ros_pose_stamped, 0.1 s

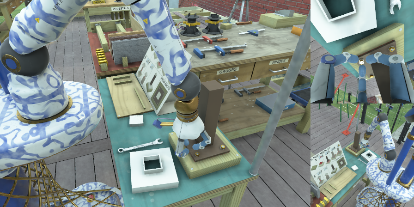R 469 -193 838, 15 5 -99, 82 56 15, 20, tips 0 -18 133, 16 9 132, -15 9 133. Base. Camera 224 -611 1349, 25 78 -57, 95 -31 -2
pose: {position: {x: 0.4694, y: -0.1934, z: 0.8376}, orientation: {x: 0.468, y: 0.880, z: 0.055, w: 0.055}}
gripper: {position: 0.0202}
thumb: {thumb_x: 0.0000, thumb_y: -0.0184, thumb_z: 0.1328}
index: {index_x: 0.0157, index_y: 0.0091, index_z: 0.1323}
middle: {middle_x: -0.0153, middle_y: 0.0091, middle_z: 0.1326}
base: {forward: 0.0000, left: 0.0000, turn_left: 0.000}

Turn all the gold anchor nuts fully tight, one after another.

pose: {position: {x: 0.4561, y: -0.1640, z: 0.8383}, orientation: {x: 0.622, y: 0.781, z: 0.034, w: 0.045}}
thumb: {thumb_x: 0.0000, thumb_y: -0.0182, thumb_z: 0.1327}
index: {index_x: 0.0158, index_y: 0.0092, index_z: 0.1322}
middle: {middle_x: -0.0152, middle_y: 0.0098, middle_z: 0.1326}
base: {forward: 0.0002, left: -0.0001, turn_left: 0.000}
